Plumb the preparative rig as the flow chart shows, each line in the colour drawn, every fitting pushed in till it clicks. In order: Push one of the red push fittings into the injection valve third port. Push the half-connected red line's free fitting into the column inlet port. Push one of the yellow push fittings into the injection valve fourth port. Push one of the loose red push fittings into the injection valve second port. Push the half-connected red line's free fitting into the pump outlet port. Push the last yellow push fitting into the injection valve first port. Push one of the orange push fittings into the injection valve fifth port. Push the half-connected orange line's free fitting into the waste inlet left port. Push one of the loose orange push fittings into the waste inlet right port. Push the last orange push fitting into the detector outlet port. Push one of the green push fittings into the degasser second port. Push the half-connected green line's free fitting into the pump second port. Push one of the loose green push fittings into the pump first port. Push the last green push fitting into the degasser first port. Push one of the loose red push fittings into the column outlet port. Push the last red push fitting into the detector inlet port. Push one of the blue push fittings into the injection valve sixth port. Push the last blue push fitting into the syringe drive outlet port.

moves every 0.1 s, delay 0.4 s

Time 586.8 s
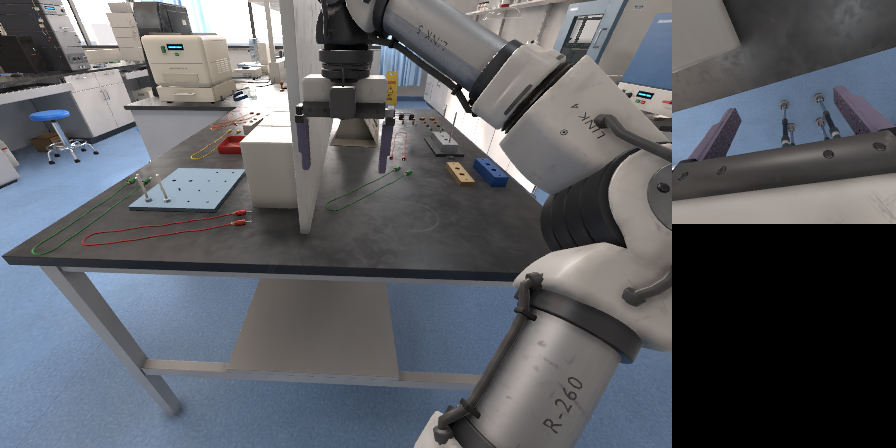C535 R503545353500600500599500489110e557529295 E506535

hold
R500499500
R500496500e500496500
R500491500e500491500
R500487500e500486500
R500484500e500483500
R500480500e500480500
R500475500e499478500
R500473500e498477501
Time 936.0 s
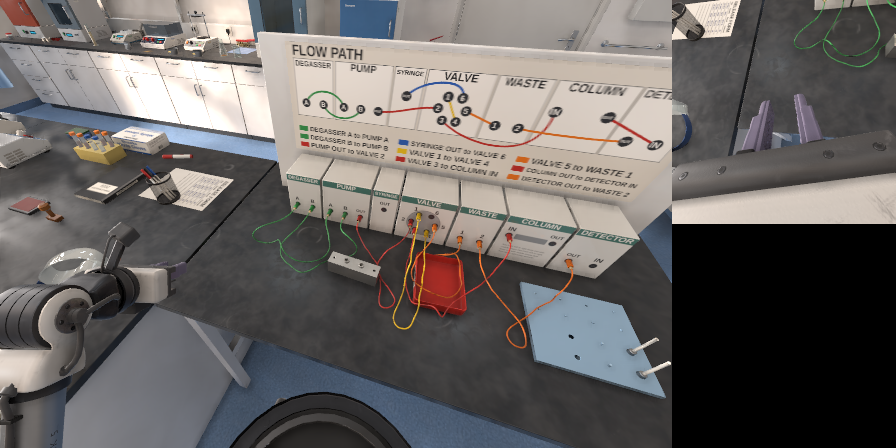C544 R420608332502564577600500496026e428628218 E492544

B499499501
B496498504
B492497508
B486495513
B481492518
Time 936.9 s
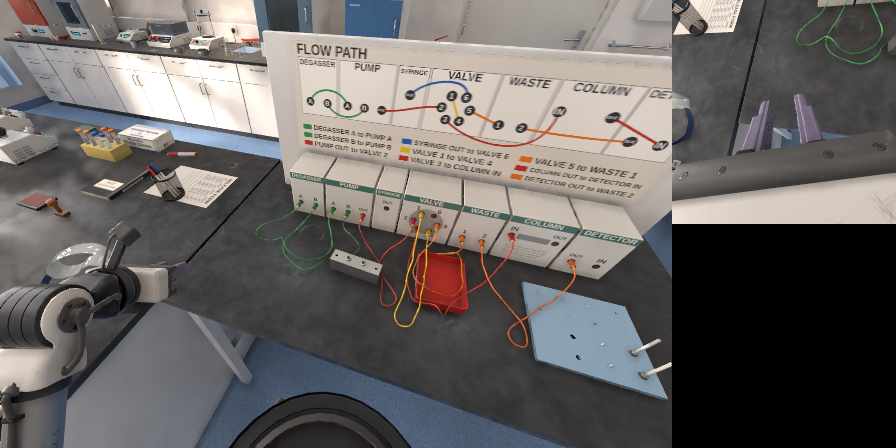C544 R421608332502564576600500497026e429628217 E492544

B459481540
B455480545
B451478549
B448476552
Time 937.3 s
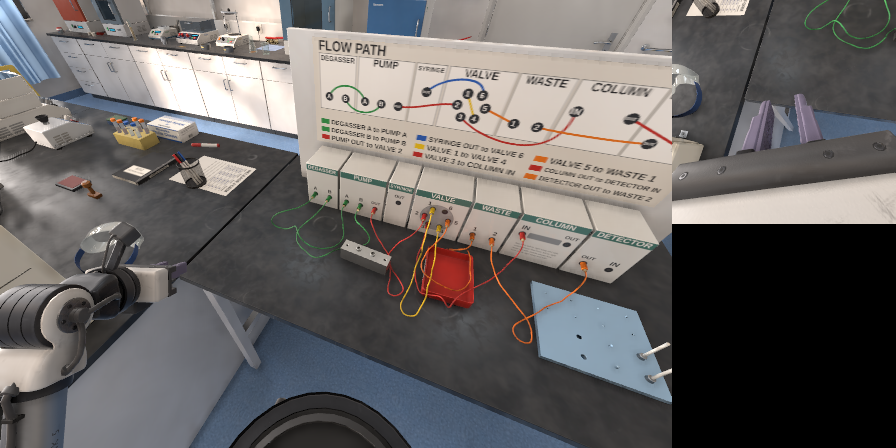C544 R421608332502564577600500497026e429628215 E492544

B445474555
B441473558
B438472561
B436471563
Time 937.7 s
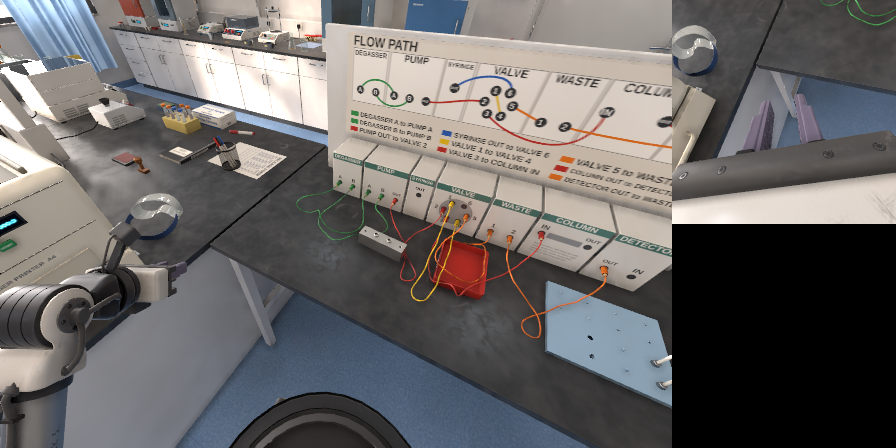C544 R421608332502564577600500497026e429628214 E492544

B435469566
B433468568
B431467569
B430466570
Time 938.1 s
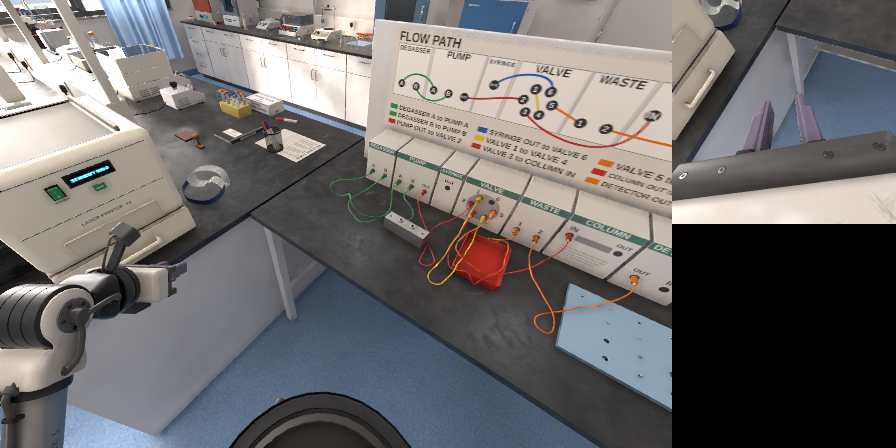C544 R421608332502564577600500497026e429628213 E492544

B429466571
B428466572
B428466572
B428466571
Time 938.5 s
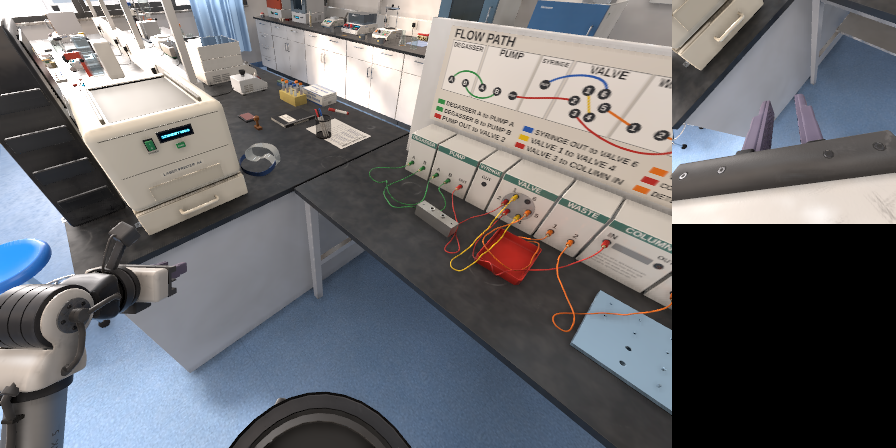C544 R420608332502564577600500497026e428628218 E492544

B429466571
B430466570
B431467569
B432468568
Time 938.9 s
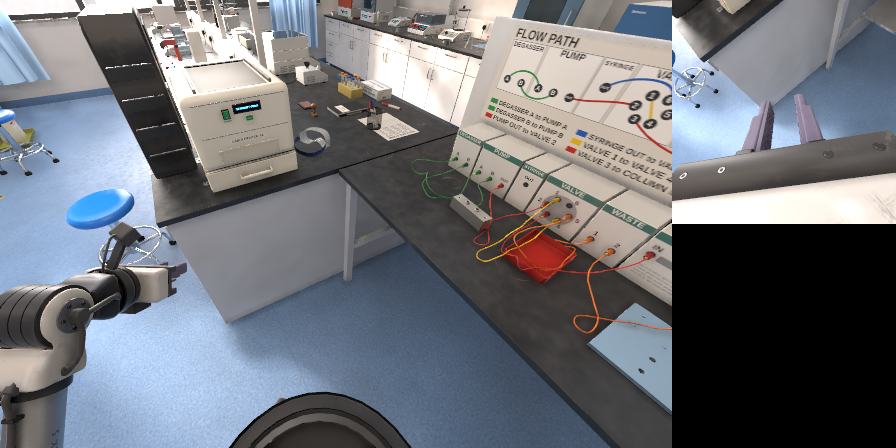C544 R421608332502564577600500497026e430629213 E492544

B434469566
B436470564
B439471561
B441473559
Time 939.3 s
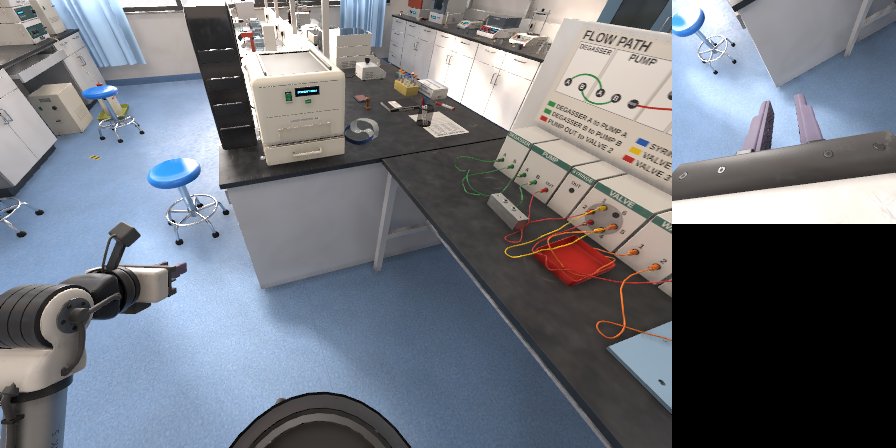C544 R420608332502564577600500497026e429628213 E492544

B444474556
B447476552
B451478549
B455480545
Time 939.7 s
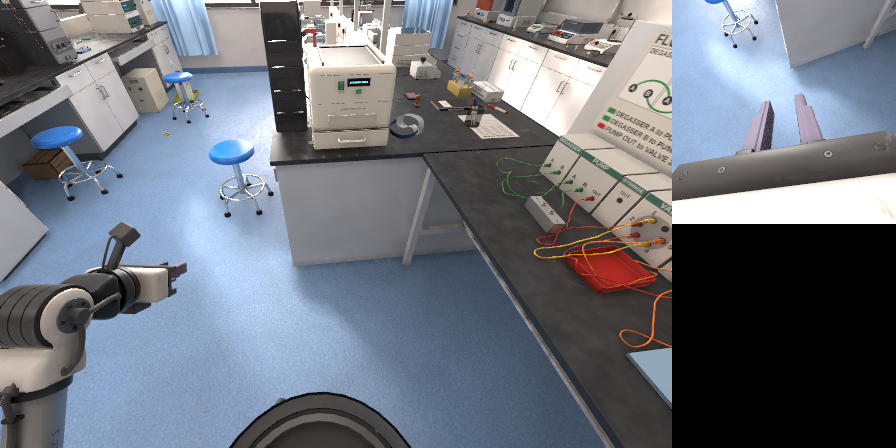C544 R420608332502564577600500497026e429629214 E492544

B458481541
B462483537
B467485533
B471488528
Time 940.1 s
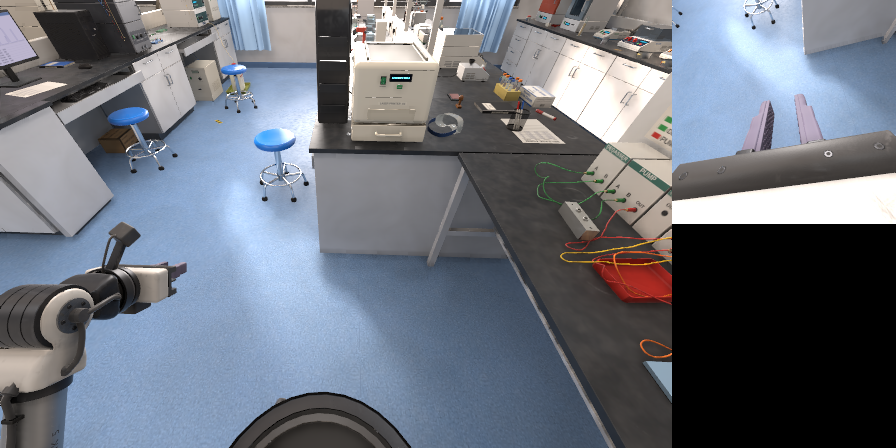C544 R420608332502564577600500497026e429629215 E492544

B476490524
B481492519
B486494514
B490496509
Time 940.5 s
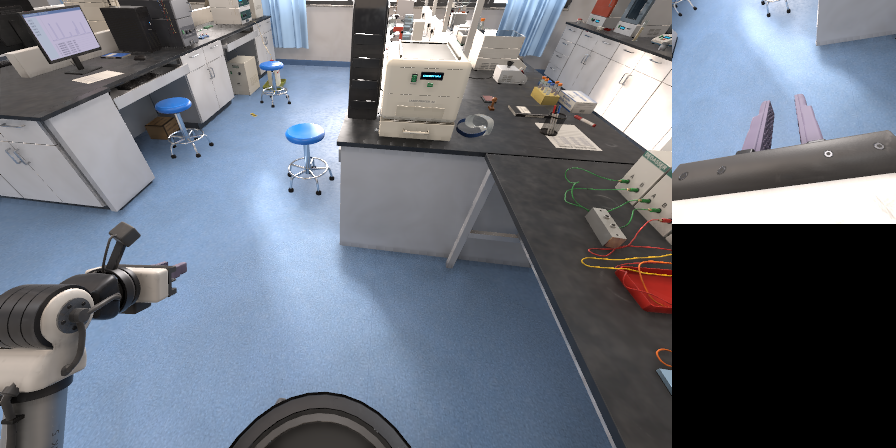C544 R420608332502564577600500497026e428629217 E492544

hold
B495499504
B488498508
B476495515
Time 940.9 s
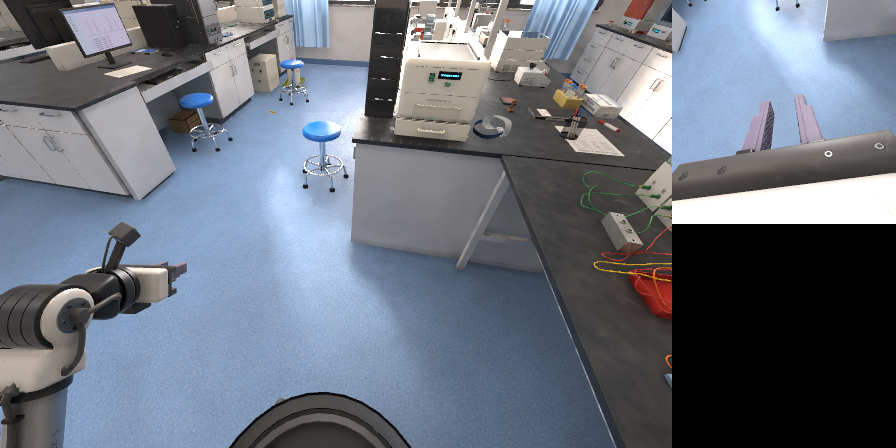C544 R420608332502564577600500497026e428628218 E492544

B464492522
B455490529
B447488534
B440486538
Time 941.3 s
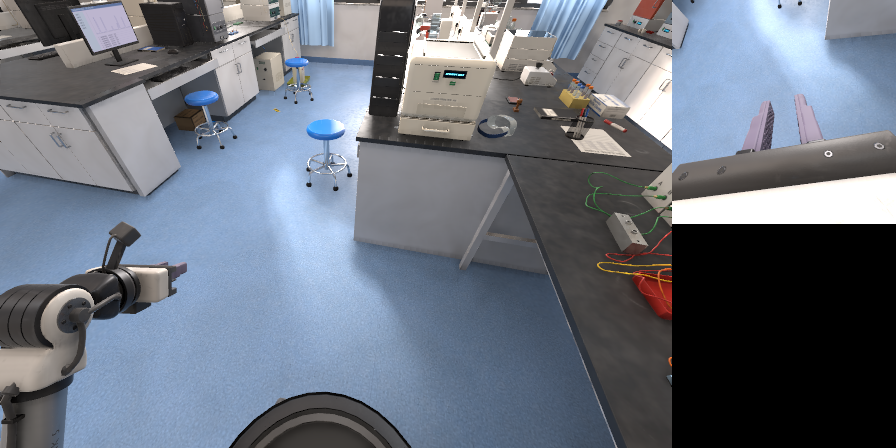C544 R421608332502565576600500497026e428628216 E492544

B435484542
B432483544
B431483545
B431483544
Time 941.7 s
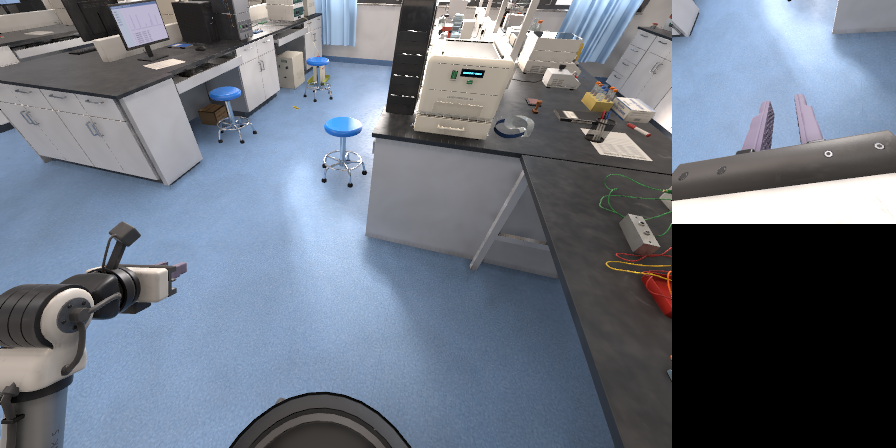C544 R421608332502564576600500497026e429628214 E492544

B433484543
B437485541
B444487537
B451488532
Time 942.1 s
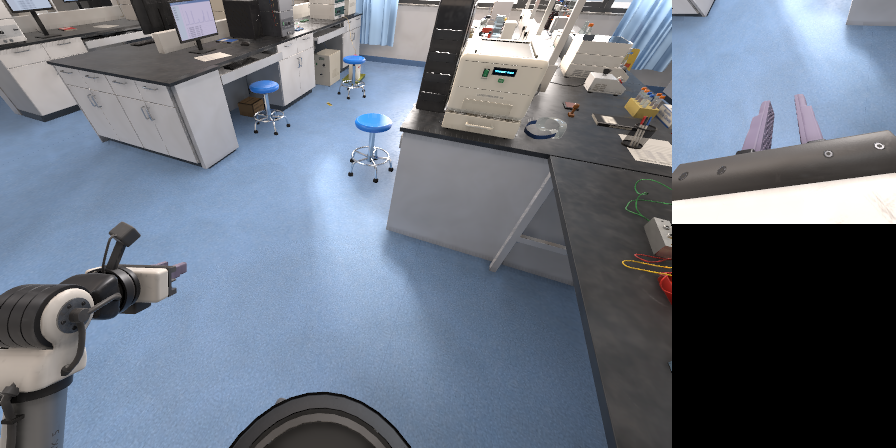C544 R420608332502564577600500497026e429628214 E492544

B460491526
B469493520
B480496513
B490498506
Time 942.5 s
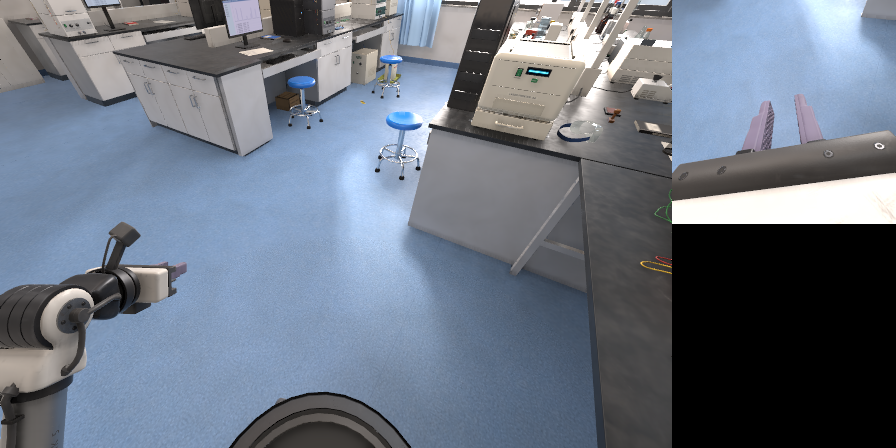C544 R420608332502564577600500497026e429629216 E492544

B496499503
B494497504
B488495508
B481492511
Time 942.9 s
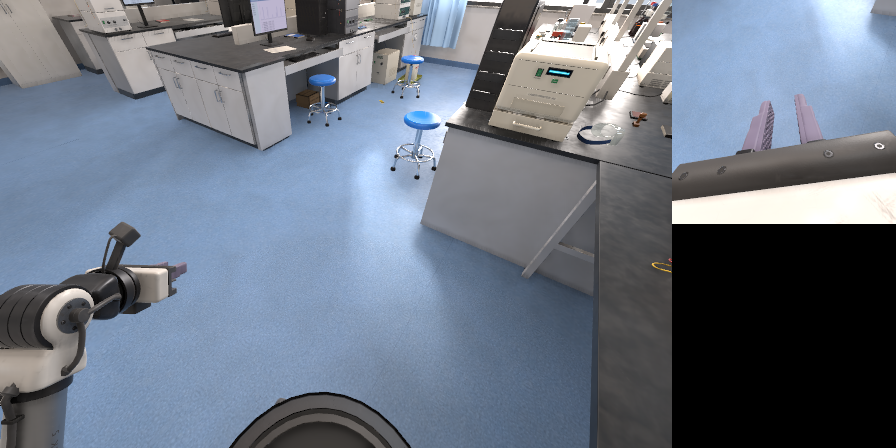C544 R420608332502564577600500497026e428629219 E492544

B475490515
B469487518
B464485522
B460482524
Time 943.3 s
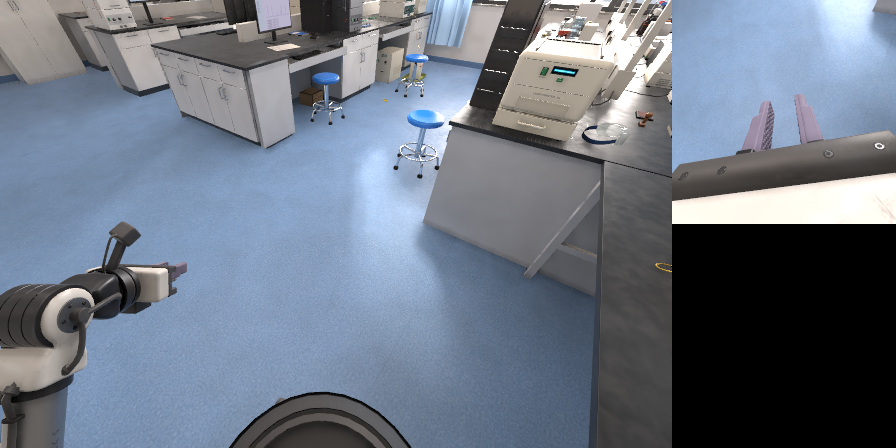C544 R420608332502564576600500497026e428628217 E492544

B456480527
B451478530
B447477533
B444475535
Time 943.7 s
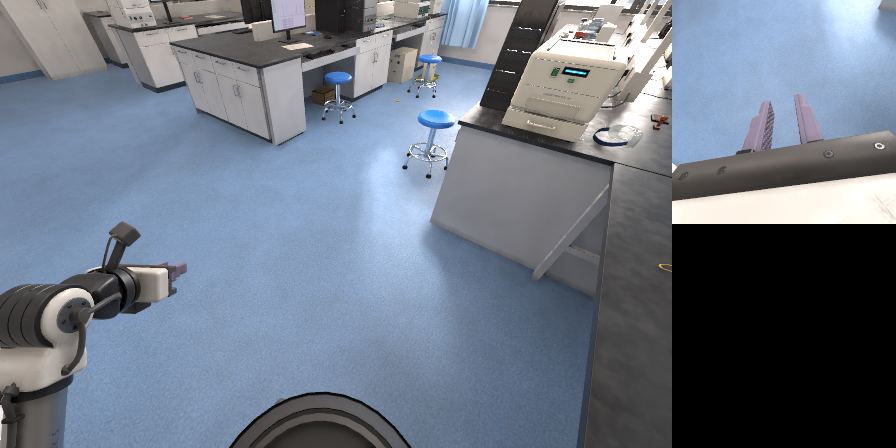C544 R420608332502564577600500497026e429628216 E492544

B441473537
B437472538
B434471540
B432469542
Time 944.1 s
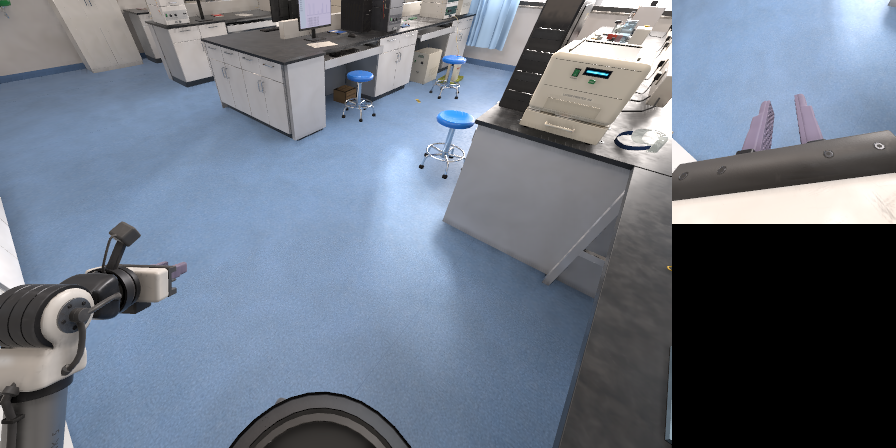C544 R420608332502564577600500497026e429628215 E492544

B431468543
B430468543
B429468544
B429467544
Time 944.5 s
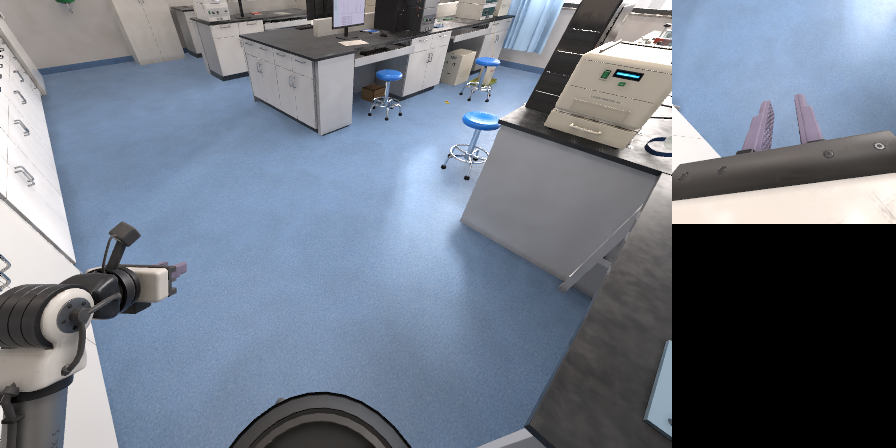C544 R420608332502564577600500497026e430628214 E492544

B429467544
B429467544
B430468544
B432469542
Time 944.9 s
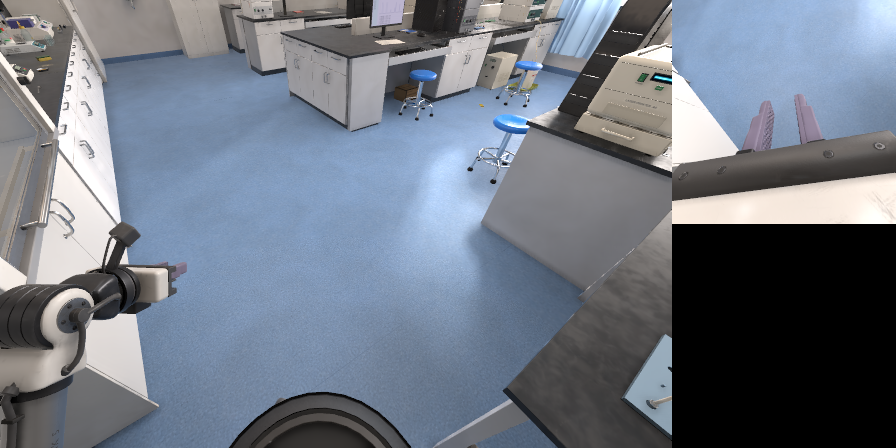C544 R421608332502564577600500497026e430628214 E492544

B434470541
B436471539
B438472538
B441474536
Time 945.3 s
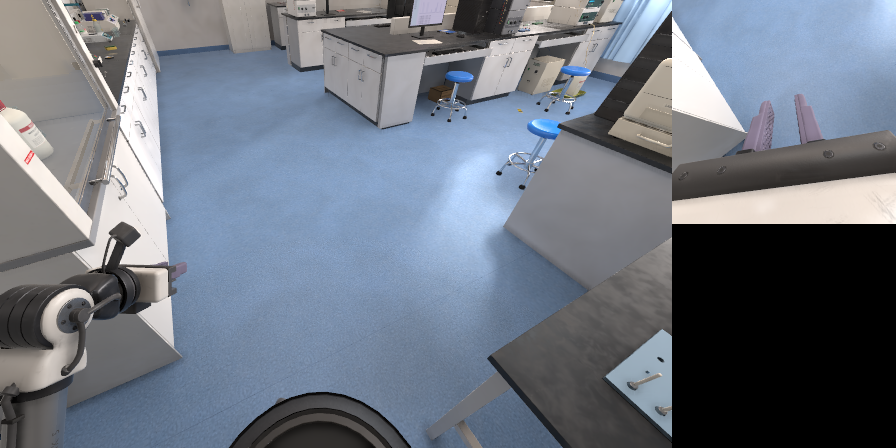C544 R420608332502564577600500497026e430629214 E492544

B445476534
B449478531
B454479529
B458481526
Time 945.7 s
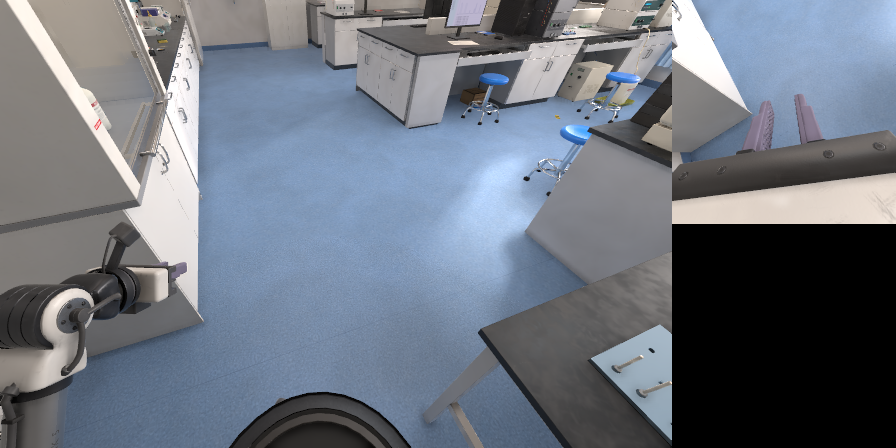C544 R420608332502564577600500497026e429629215 E492544

B463483523
B467486520
B473489517
B478491513
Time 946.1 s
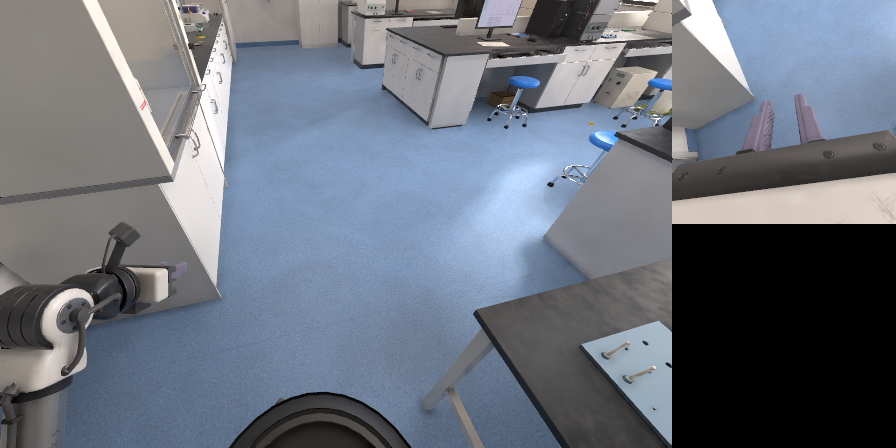C544 R420608332502564577600500497026e429629216 E492544

B484493510
B490496506
B495498503
B496500501
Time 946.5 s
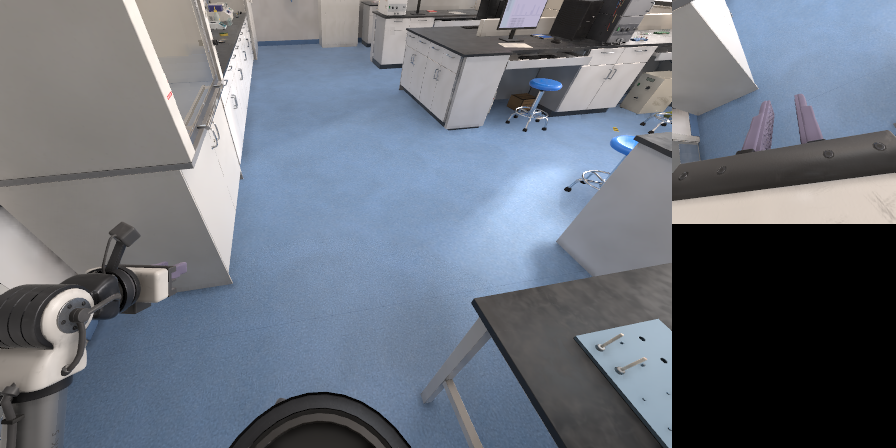C544 R420608332502564577600500497026e428629218 E492544

B492500500
B486500500
B479500500
B473500500
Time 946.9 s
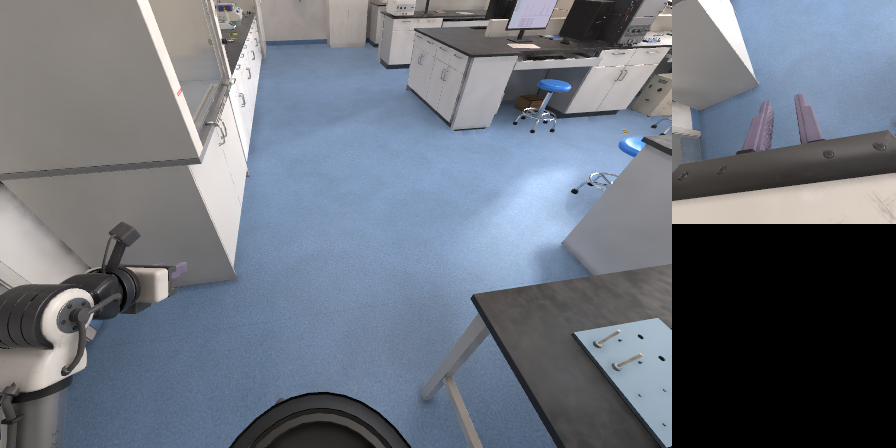C544 R420608332502564577600500497026e428628218 E492544

B467500500
B461500500
B455500501
B450500501
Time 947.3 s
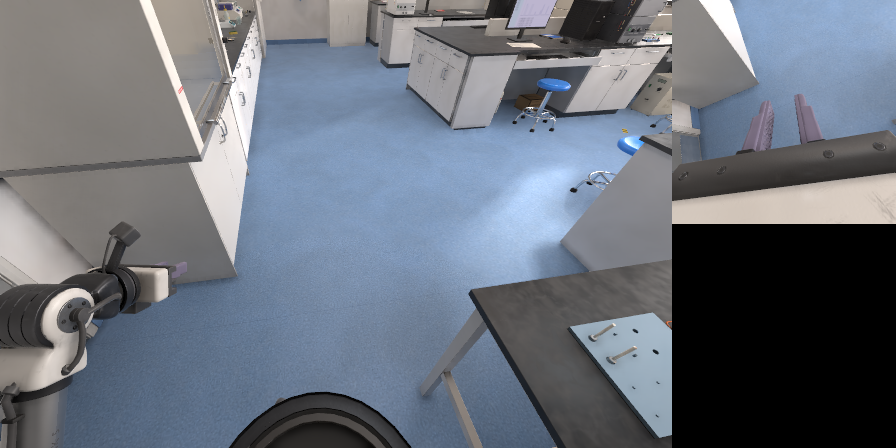C544 R420608332502564577600500497026e428628217 E492544

B446500501
B441500500
B437500500
B433500500
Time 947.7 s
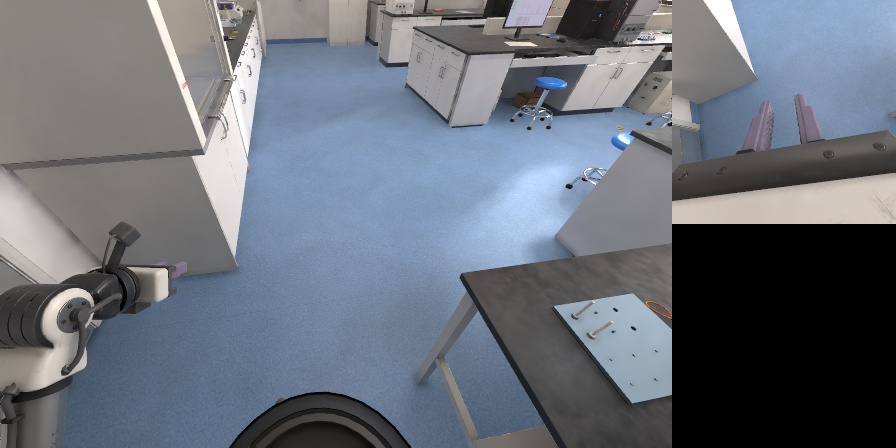C544 R420608332502564577600500497026e428628216 E492544

B431500501
B428500501
B425500501
B423500500
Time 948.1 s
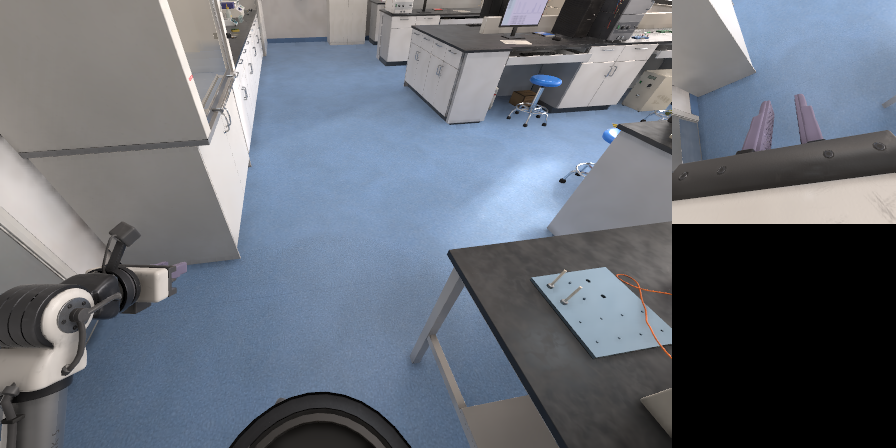C544 R420608332502564577600500497026e428628215 E492544

B422500500
B422500501
B422500501
B422500501
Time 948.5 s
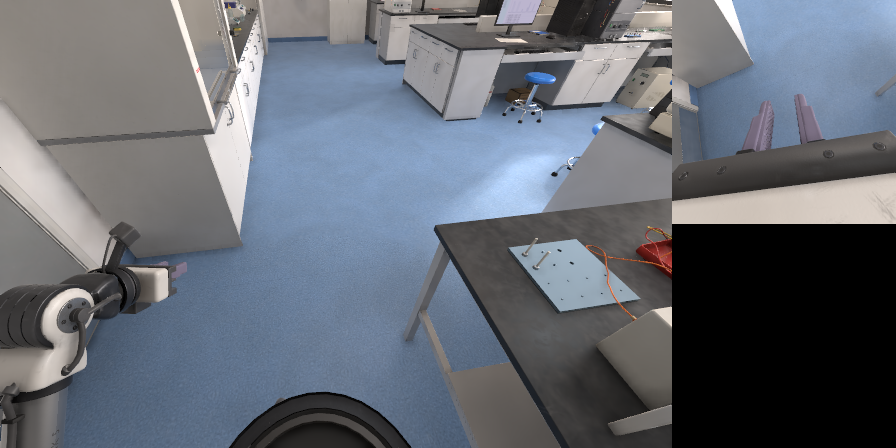C544 R420608332502564577600500497026e429628214 E492544

B423500500
B424500500
B426500501
B429500501
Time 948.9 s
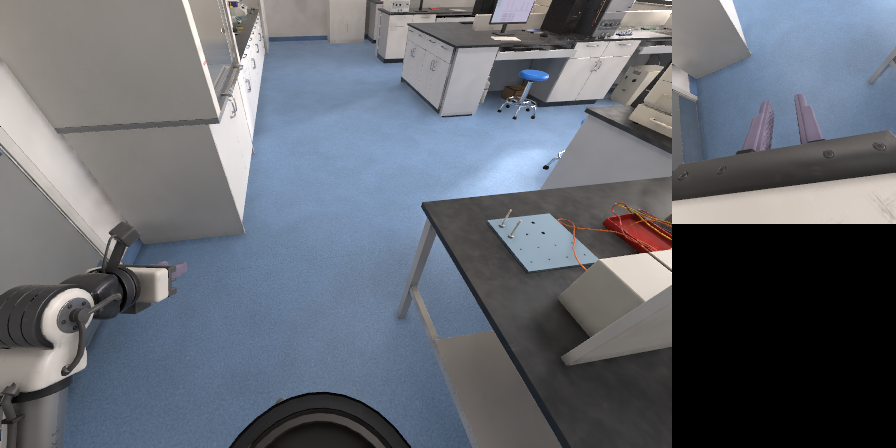C544 R420608332502564577600500497026e429628214 E492544

B432500501
B435500500
B439500500
B443500500
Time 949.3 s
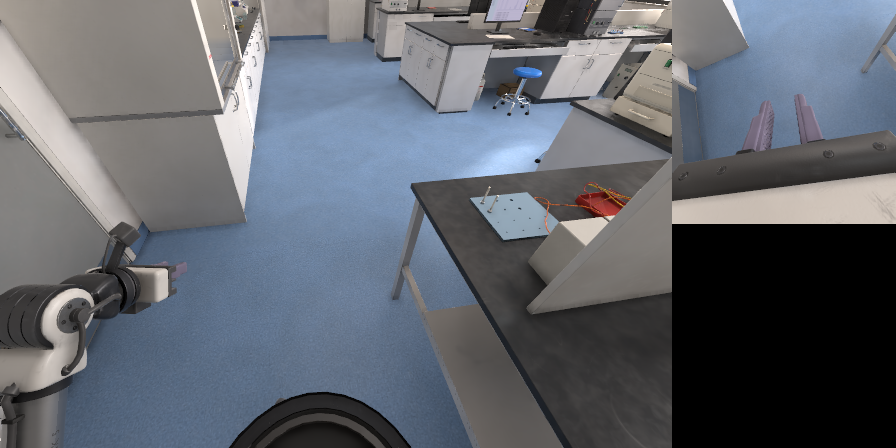C544 R420608332502564577600500497026e428628215 E492544

B448500501
B453499501
B458500500
B464500500
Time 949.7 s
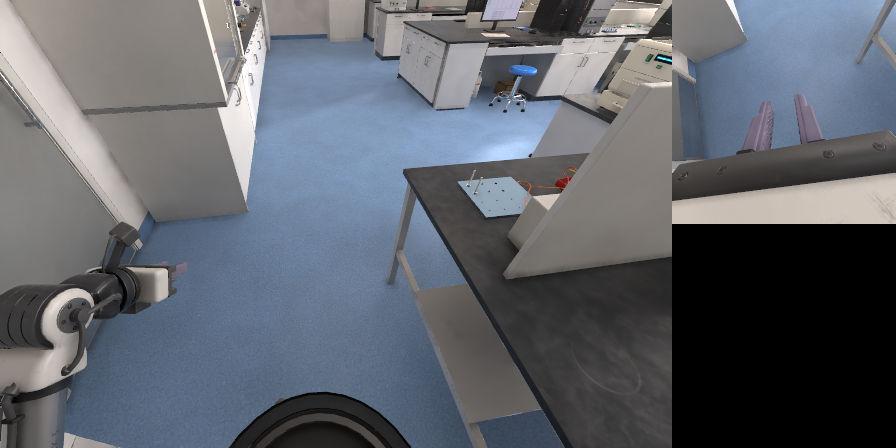C544 R420608332502564577600500497026e428629216 E492544

B470500500
B476500501
B482500500
B488500500
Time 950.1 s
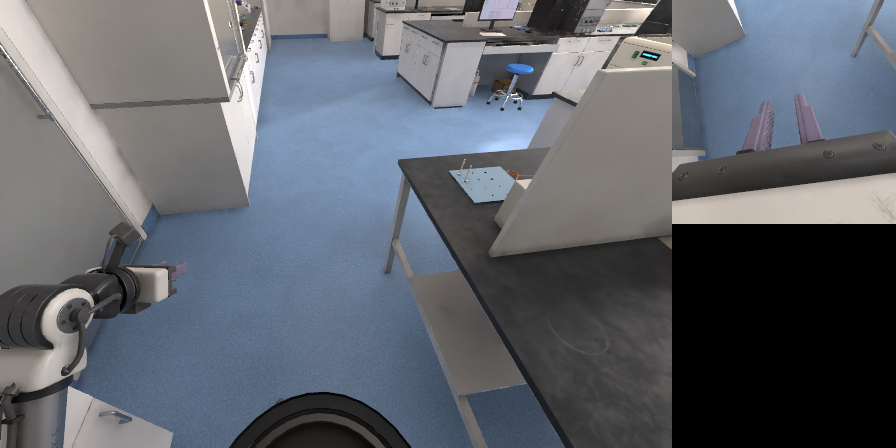C544 R420608332502564577600501497026e428628217 E492544

hold
B496497500
B493492500
B486486500
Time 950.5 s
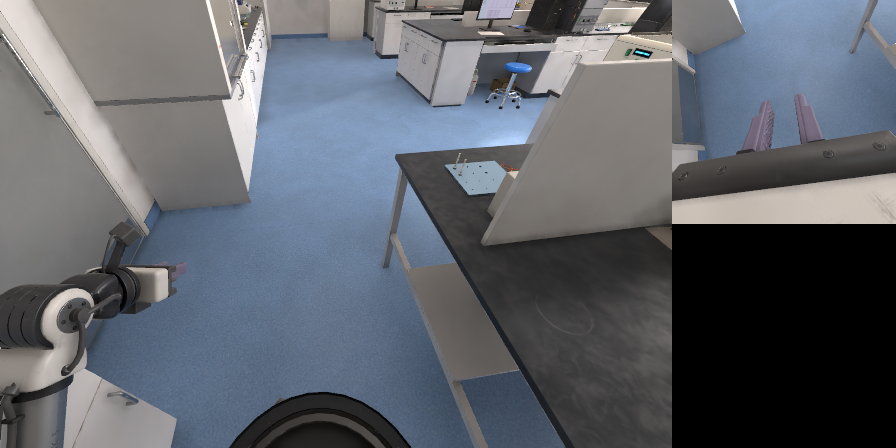C544 R420608332502564577600500497026e428629218 E492544

B480480500
B474474500
B469469500
B464465500
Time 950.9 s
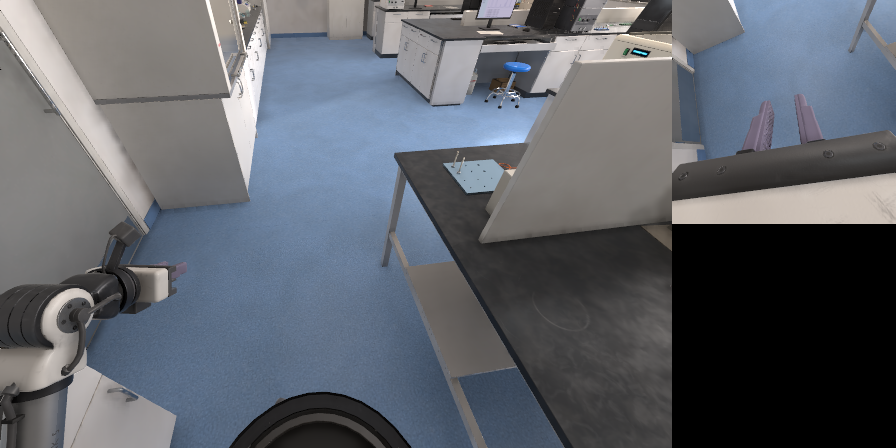C544 R421608332502564576600500497026e429628217 E492544

B461461500
B459458501
B457456501
B456456500
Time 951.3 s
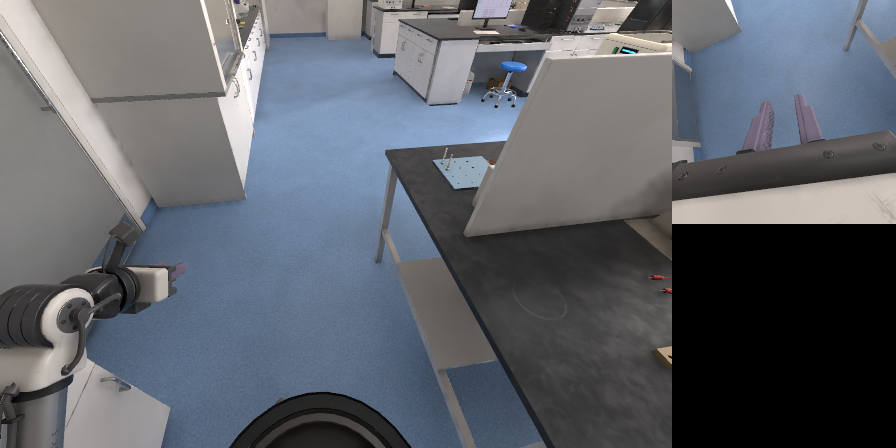C544 R420608332502564577600500497026e430628216 E492544

B456456500
B457457500
B459459500
B461461500
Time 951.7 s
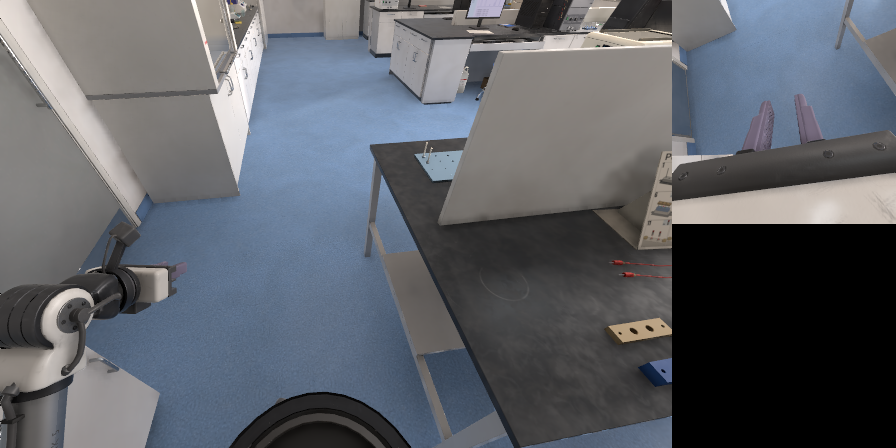C544 R420608332502564577600500497026e431628216 E492544

B465465500
B469469500
B474474500
B480479500
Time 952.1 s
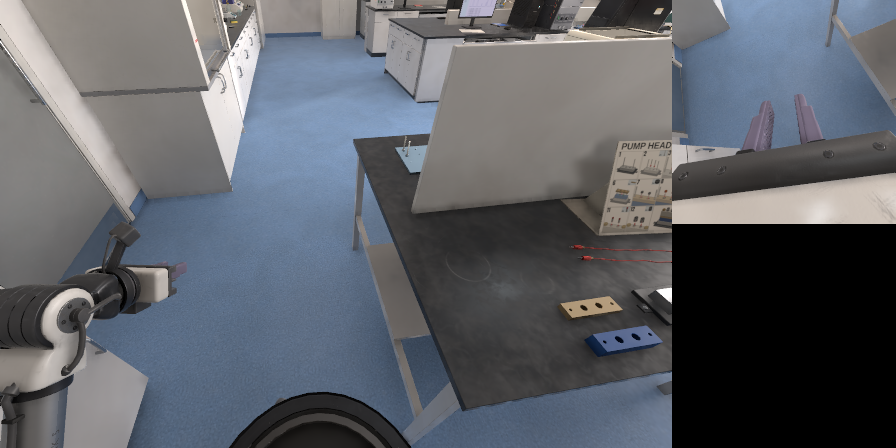C544 R420608332502564577600501497026e430628217 E492544

B486486500
B492492500
hold
B500497499
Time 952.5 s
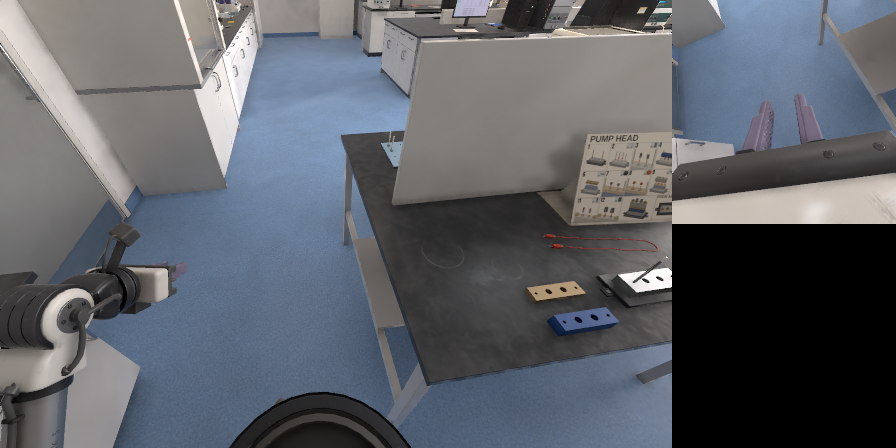C544 R420608332502564577600501497026e429628218 E492544

B501493496
B501488493
B501484491
B501481489
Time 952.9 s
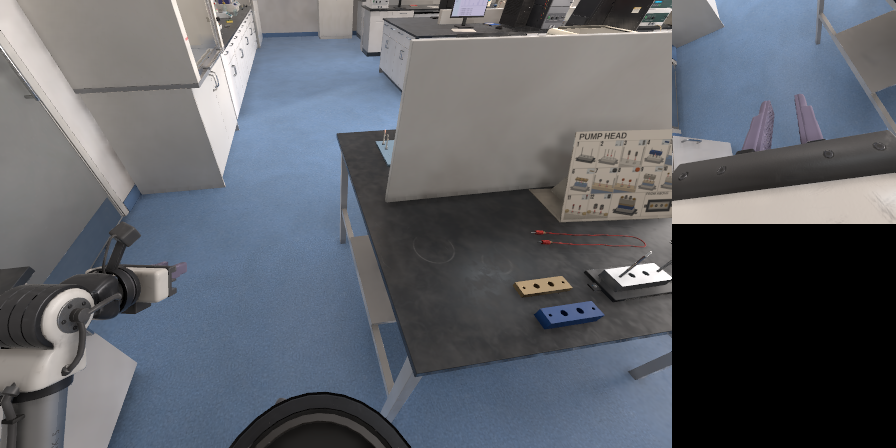C544 R420608332502564577600500497026e428628219 E492544

B501477487
B501473485
B501470483
B502467481
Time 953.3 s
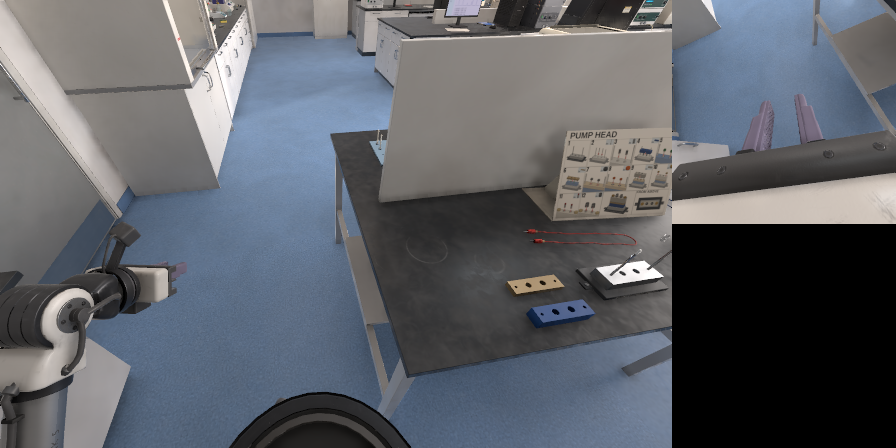C544 R420608332502564577600500497026e429628219 E492544

B502464480
B502461479
B502459477
B502457476
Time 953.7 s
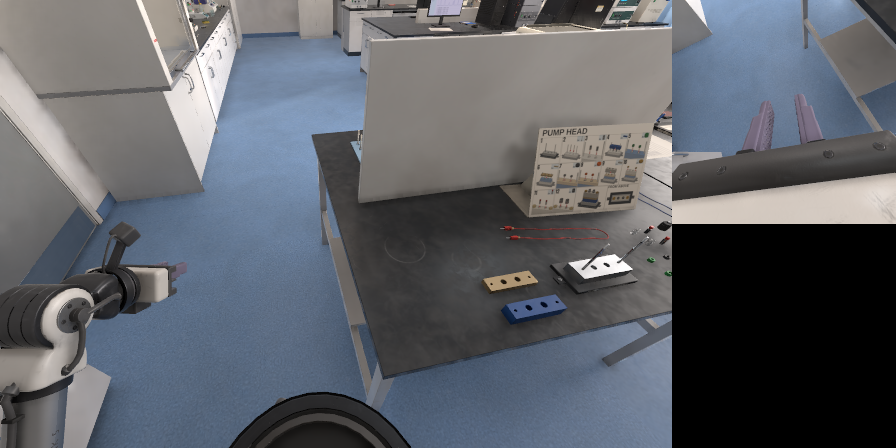C544 R420608332502564577600500497026e430628219 E492544

B502456475
B502455474
B502454473
B502453473
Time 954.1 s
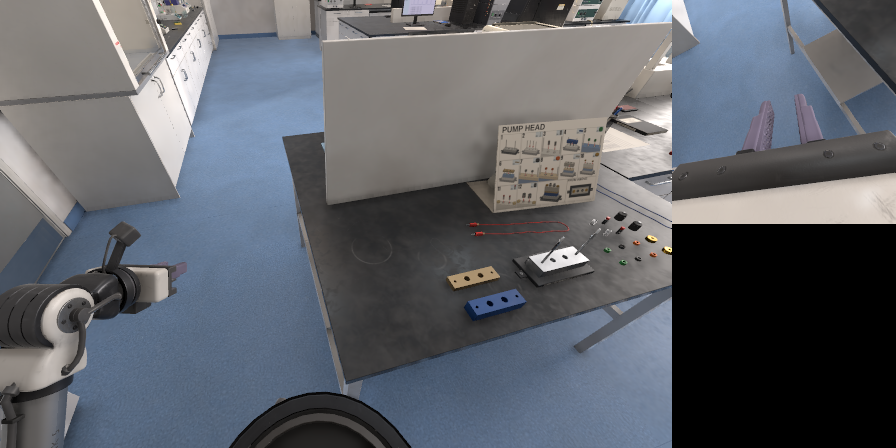C544 R420608332502564577600500497026e430628220 E492544

B502452473
B502452473
B502453474
B502454474
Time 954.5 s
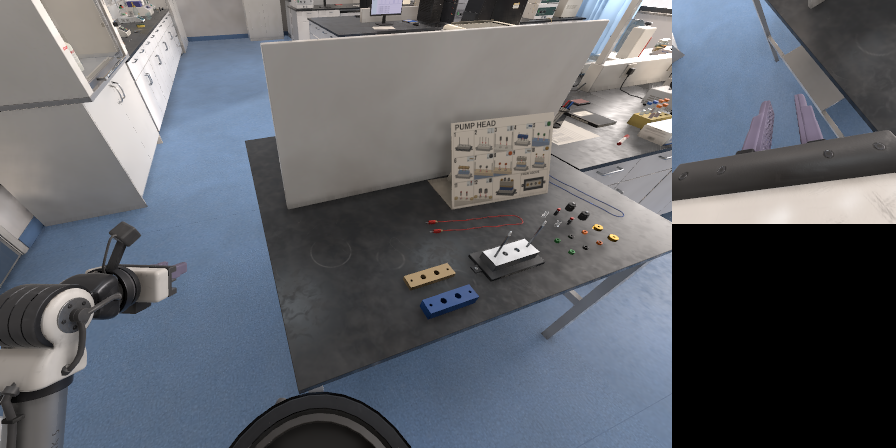C544 R420608332502564577600500497026e431628220 E492544

B502456475
B502457476
B502459477
B502461478
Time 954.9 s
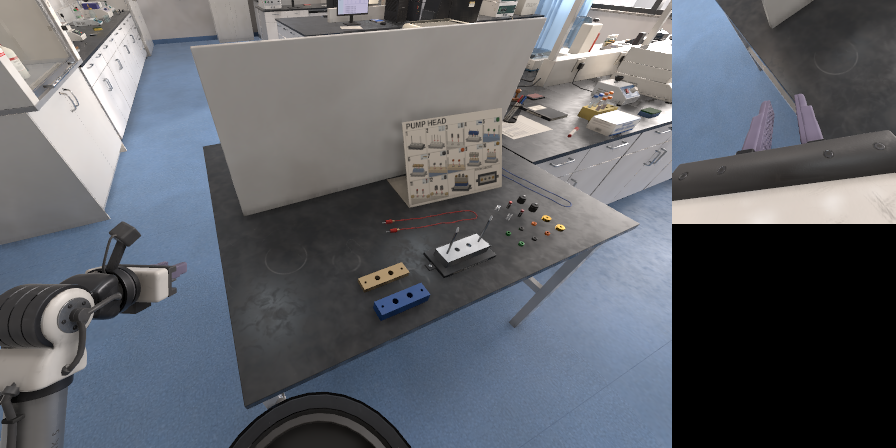C544 R420608332502564577600501497026e430628220 E492544

B502464479
B502467481
B502470483
B502473485
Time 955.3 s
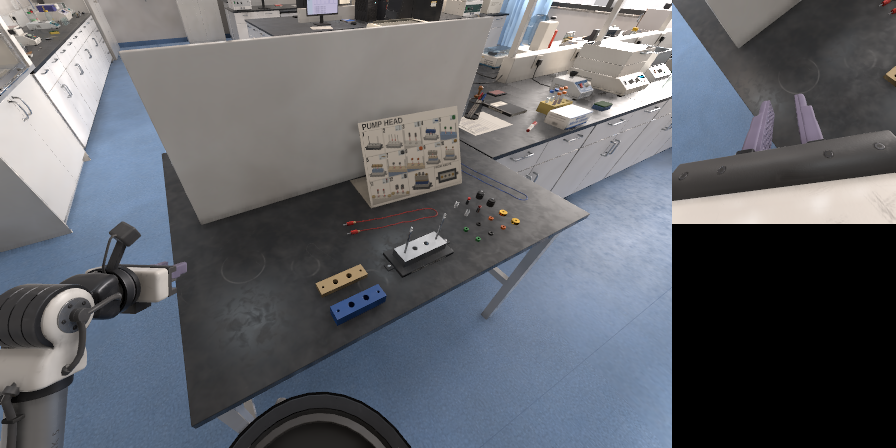C544 R420608332502564577600501497026e430628219 E492544

B501476487
B501480489
B501484491
B501488493
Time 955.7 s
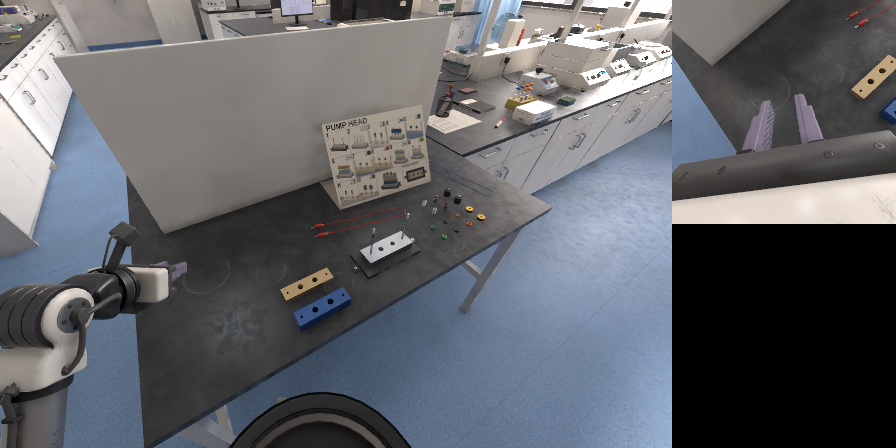C544 R420608332502564577600501497026e429628219 E492544

B500492495
hold
hold
hold
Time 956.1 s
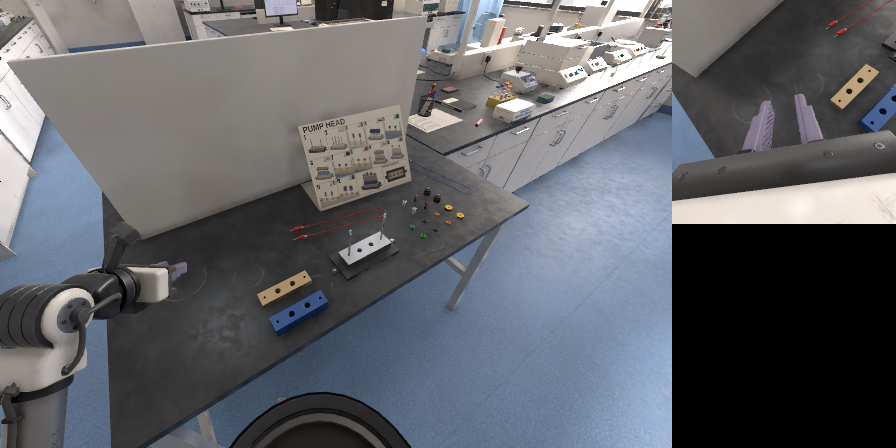C544 R420608332502564577600501497026e428628219 E492544

hold
hold
hold
hold
